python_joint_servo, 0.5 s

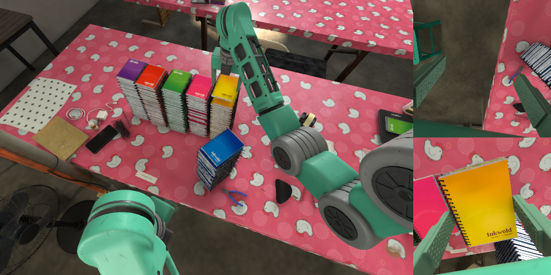R joints 39 -10 69 55 117 152 -19, 381 -545 1054, 0 -1 -100, -99 -13 0, 86. L joints -37 -34 88 64 105 165 142, 330 -11 1090, 0 0 -100, 0 -100 0, 104. Torso joints 402. Base. Camera 227 -57 1605, 20 -41 -89, -90 -44 0
right.servo_j([0.680, -0.168, 1.203, 0.961, 2.034, 2.646, -0.340])
right.gripper.move(0.086)
left.servo_j([-0.644, -0.594, 1.543, 1.116, 1.828, 2.880, 2.472])
left.gripper.move(0.104)
torso.move(0.402)
base.move(0.000, 0.000, 0.000)

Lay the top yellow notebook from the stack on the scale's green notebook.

right.servo_j([0.680, -0.169, 1.336, 0.866, 1.939, 2.756, -0.436])
right.gripper.move(0.081)
